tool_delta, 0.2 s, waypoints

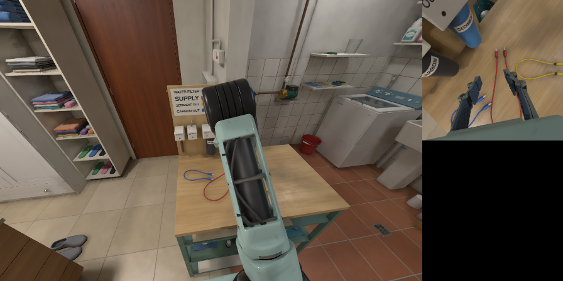R 102 574 650, 22 90 37, 86 0 -51, 60. Base. Head -9 35. Camera 743, 0 58 81, 100 0 0

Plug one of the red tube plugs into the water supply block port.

R516511531496500509483 B500500500 E500500
